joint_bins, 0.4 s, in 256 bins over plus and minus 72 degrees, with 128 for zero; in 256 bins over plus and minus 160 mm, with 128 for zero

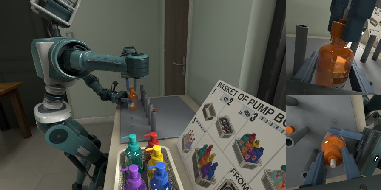R joints 83 62 -80 132 -90 95 -170, 336 -221 956, 0 0 -100, -86 52 0, 31. L joints 40 8 -95 100 -52 -37 -88, 339 -227 895, 52 -86 -1, -86 -52 0, 53. Torso joints 382. Base. Camera -114 -1010 1241, 52 78 -34, 82 -57 -4

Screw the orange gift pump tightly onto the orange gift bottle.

127 128 127 128 126 127 128 59 128 128 128 128 128 128 128 101 128 128 128 128
